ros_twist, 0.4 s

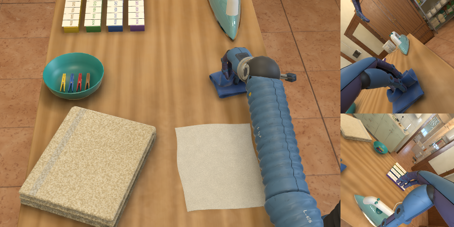R 540 -553 293, 0 0 -100, 100 0 0, 116, tips 15 -27 139, 23 111 142, 6 111 142, -11 112 137. L 593 -265 34, 7 -32 -94, -19 93 -33, 3, tips 15 -35 144, 23 -51 142, 6 -54 143, -11 -48 138. Camera 851 731 992, -5 -67 -74, -100 6 2

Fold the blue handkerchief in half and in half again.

right_twist: {linear: {x: -0.001, y: -0.002, z: 0.000}, angular: {x: 0.00, y: 0.00, z: 0.00}}
right_gripper: {position: 0.116}
right_thumb: {thumb_x: 0.000, thumb_y: 0.000, thumb_z: 0.000}
right_index: {index_x: 0.000, index_y: 0.000, index_z: 0.000}
right_middle: {middle_x: 0.000, middle_y: 0.000, middle_z: 0.000}
right_ring: {ring_x: 0.000, ring_y: 0.000, ring_z: 0.000}
left_twist: {linear: {x: -0.002, y: 0.007, z: -0.004}, angular: {x: 0.19, y: 0.04, z: 0.00}}
left_gripper: {position: 0.013}
left_thumb: {thumb_x: -0.002, thumb_y: 0.039, thumb_z: 0.002}
left_index: {index_x: 0.002, index_y: -0.023, index_z: 0.005}
left_middle: {middle_x: 0.000, middle_y: -0.015, middle_z: 0.002}
left_ring: {ring_x: 0.000, ring_y: -0.017, ring_z: 0.000}
